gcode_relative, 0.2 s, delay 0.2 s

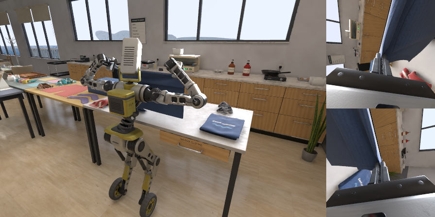R 258 -314 1223, 88 1 -48, 48 1 88, 3. L 253 316 1224, 88 1 -48, -48 0 -88, 4. Base. Camera -881 -804 1448, 81 46 -37, 50 -87 1

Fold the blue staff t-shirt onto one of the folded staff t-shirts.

T1 G91 G1 X21.0 Y-0.5 Z-14.8 A0.1 B3.7 C-0.4 S1.4
T2 G91 G1 X21.6 Y0.0 Z-14.7 A-0.2 B3.2 C-0.1 S1.5
